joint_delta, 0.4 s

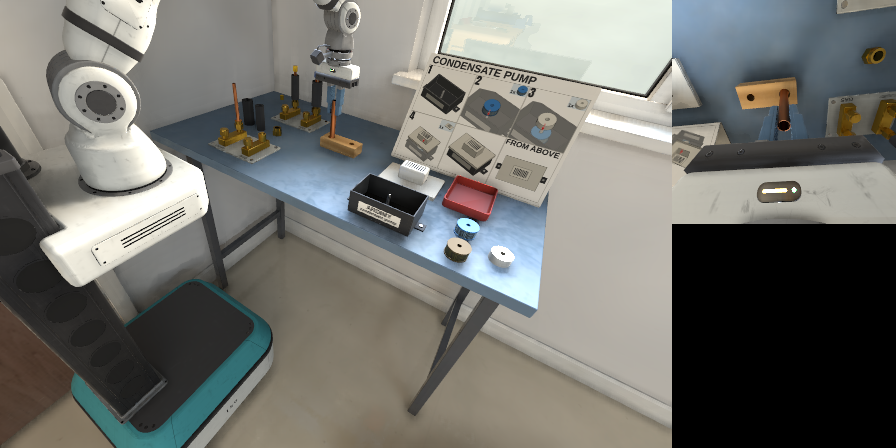R joints 18 30 101 0 49 -18, 569 -169 913, 0 -1 -100, 0 100 -1, 15. Torso joints 454. Camera -177 -624 1222, 67 36 -64, 54 -84 9

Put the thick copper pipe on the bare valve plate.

R500477485500539500497
